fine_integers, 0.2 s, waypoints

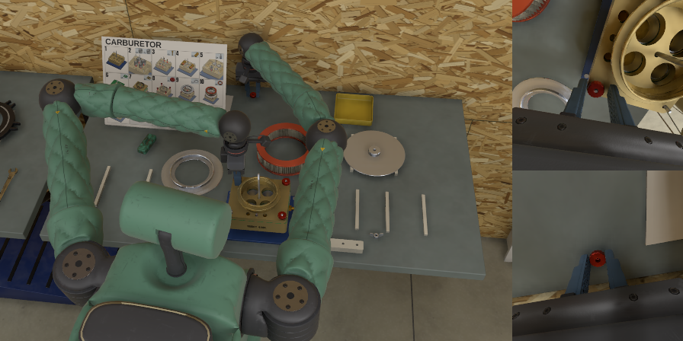R 1022 53 20, 0 0 -100, -11 99 0, 24. L 555 -6 117, 0 0 -100, -98 -18 0, 32. Base. Camera -575 -334 1512, 63 15 -76, 21 -98 -2
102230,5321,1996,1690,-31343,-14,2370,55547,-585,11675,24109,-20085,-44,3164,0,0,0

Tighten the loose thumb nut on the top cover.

102167,5326,1964,1533,-31401,-37,43,55669,-571,11703,29937,-9300,-29,3164,12,6,-2
